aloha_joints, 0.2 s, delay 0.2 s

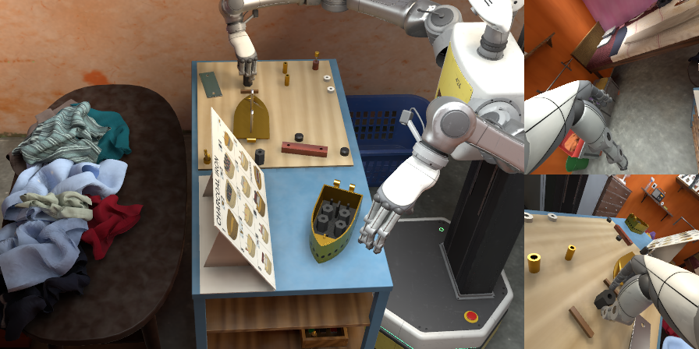R joints 65 61 -61 59 122 -93 -99, 654 -428 50, 0 0 -100, -33 94 0, 21, tips 14 25 134, 16 76 136, 7 47 80, -11 44 71. L joints 53 117 -24 108 92 -91 56, 461 602 467, 0 0 -100, -77 -64 0, 104, tips 9 10 133, 25 -112 135, 7 -113 135, -11 -113 131. Torso joints 629. Base. Camera 797 1433 1446, -8 -70 -71, -100 8 3
[0.922, 2.046, -0.410, 1.893, 1.602, -1.583, 0.984, 1.00, 0.009, 0.010, 0.133, 0.025, -0.112, 0.135, 0.007, -0.113, 0.135, -0.011, -0.113, 0.131, 1.131, 1.062, -1.057, 1.034, 2.134, -1.621, -1.729, 0.20, 0.014, 0.025, 0.134, 0.016, 0.076, 0.136, 0.007, 0.047, 0.080, -0.011, 0.044, 0.071, 0.629, 0.000, 0.000, 0.000]

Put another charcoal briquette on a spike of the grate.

[0.922, 2.046, -0.410, 1.893, 1.602, -1.583, 0.984, 1.00, 0.009, 0.010, 0.133, 0.025, -0.112, 0.135, 0.007, -0.113, 0.135, -0.011, -0.113, 0.131, 1.129, 1.065, -1.055, 1.039, 2.134, -1.615, -1.728, 0.18, 0.015, 0.027, 0.134, 0.016, 0.073, 0.136, 0.007, 0.048, 0.080, -0.011, 0.044, 0.071, 0.629, 0.000, 0.000, 0.000]
